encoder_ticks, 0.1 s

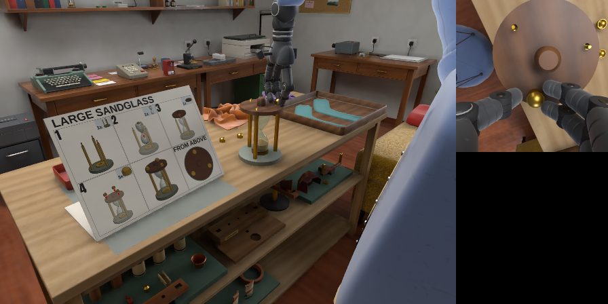R joints 152 38 -131 124 -68 39 -166, 593 -226 216, 0 0 -100, 89 -46 0, 25, tips 0 -24 176, 15 23 178, -15 24 178. Torso joints 439. Base. Camera 24 578 493, 63 -64 -44, -71 -70 -1
3773,2480,563,3454,1280,2494,156,25,0,-24,176,15,23,178,-15,24,178,439,0,0,2048

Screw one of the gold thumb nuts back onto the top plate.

3774,2483,561,3455,1278,2493,153,25,0,-24,176,15,23,178,-15,22,178,439,0,0,2048
